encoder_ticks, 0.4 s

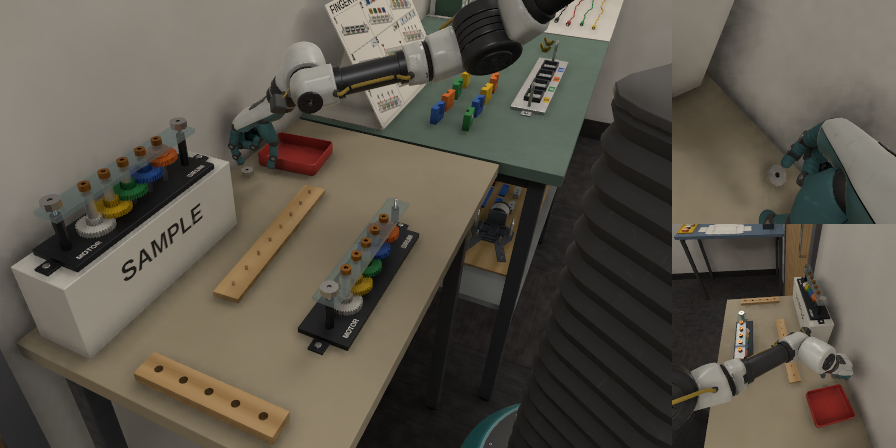R joints 17 40 52 23 -43 26, 440 -646 39, 0 0 -100, 75 -66 0, 30, tips 15 16 124, 15 78 125, 6 43 74, -10 41 66, -21 39 60. Torso joints 450. Base. Camera 765 300 608, -38 -71 -59, -88 47 0
2247,2501,2637,2309,1561,2339,30,15,16,124,15,78,125,6,43,74,-10,41,66,-21,39,60,450,0,0,2048

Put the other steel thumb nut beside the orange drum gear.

2298,2494,2560,2325,1590,2281,30,15,16,124,15,78,125,6,43,75,-10,41,66,-21,39,59,450,0,0,2048
